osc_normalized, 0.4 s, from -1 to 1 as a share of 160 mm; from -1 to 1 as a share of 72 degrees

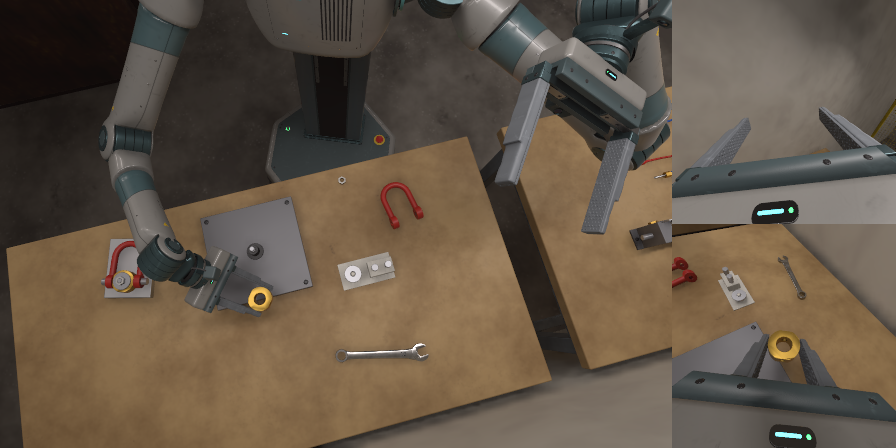R 673 -65 974, 18 65 -74, 96 -27 0, 55. L 533 343 1518, 97 -23 -7, -19 -90 40, 128. Camera 694 118 1976, -22 -3 -98, -13 99 0

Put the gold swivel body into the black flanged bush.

[-0.306, -0.041, -0.002, 0.007, 0.002, 0.226, 0.29, 0.000, 0.000, 0.000, 0.000, 0.000, 0.000, -1.00]
